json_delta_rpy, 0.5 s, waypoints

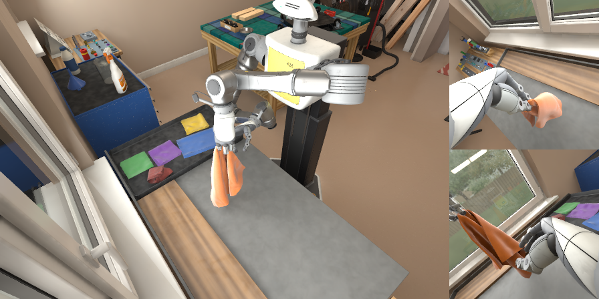R 460 92 234, 61 72 -33, 76 -65 -1, 24, tips 15 31 134, 25 71 135, 6 70 135, -11 69 131. L 602 178 403, -16 -26 -95, -49 -81 31, 0, tips 17 -43 136, 27 -54 136, 6 -56 136, -11 -51 131. Base. Camera 943 739 1061, -37 -59 -72, -81 59 -7

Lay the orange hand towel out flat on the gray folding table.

{"right": {"position": {"x": -1.9, "y": 30.6, "z": -0.2}, "rotation": {"roll": -1.3, "pitch": 1.0, "yaw": -7.6}, "grip": 0.02, "thumb": {"thumb_x": 0.9, "thumb_y": 10.6, "thumb_z": -2.3}, "index": {"index_x": -0.5, "index_y": -6.4, "index_z": -1.3}, "middle": {"middle_x": 0.0, "middle_y": -4.7, "middle_z": -1.3}, "ring": {"ring_x": -0.5, "ring_y": -0.4, "ring_z": 0.0}}, "left": {"position": {"x": -1.0, "y": 0.8, "z": 0.9}, "thumb": {"thumb_x": 3.9, "thumb_y": -29.2, "thumb_z": -11.8}, "index": {"index_x": -5.2, "index_y": 14.8, "index_z": -6.2}, "middle": {"middle_x": -0.2, "middle_y": 8.0, "middle_z": -4.0}, "ring": {"ring_x": 0.0, "ring_y": -0.7, "ring_z": 0.4}}, "base": {"forward": 0.0, "left": -0.1, "turn_left": 0.0}}
